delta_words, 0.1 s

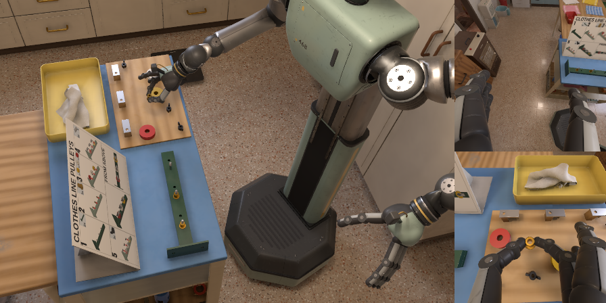R -186 1316 1114, -67 72 -16, -29 -6 95, 10, tips 0 -15 144, 23 80 145, 0 12 146, -23 80 144. L 357 963 398, -68 68 -28, -32 7 94, 126, tips 0 76 145, 23 -74 147, 0 -74 147, -23 -74 147. Base. Camera 1431, 6 83 56, 100 -7 0

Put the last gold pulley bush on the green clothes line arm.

R right 19 near 49 ccw 8 close 10t500511496i500500500m500484493r500500500 L right 0 tipaway 0 B500500500
